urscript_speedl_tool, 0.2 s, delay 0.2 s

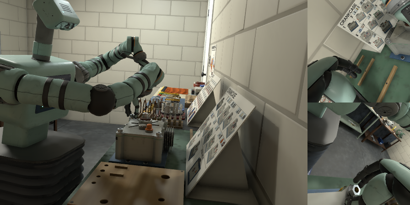R -74 261 1104, 0 100 0, -66 0 75, 28, tips 12 19 105, 18 60 106, 3 60 105. L -21 149 1289, 0 100 0, -89 1 46, 66, tips 13 0 105, 20 -79 106, 5 -78 105. Camera 1241, 1 18 98, 100 -6 0

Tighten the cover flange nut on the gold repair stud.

speedl(in_tool([0.000, -0.004, -0.002, 0.02, 0.00, -0.06]), a=5) # right
rq_move(165) # right
set_thumb([0.000, 0.000, 0.000]) # right
set_index([0.000, 0.000, 0.000]) # right
set_middle([0.000, 0.000, 0.000]) # right
speedl(in_tool([0.002, 0.000, -0.001, 0.00, 0.00, 0.00]), a=5) # left
rq_move(45) # left
set_thumb([0.000, 0.000, 0.000]) # left
set_index([0.000, 0.000, 0.000]) # left
set_middle([0.000, 0.000, 0.000]) # left
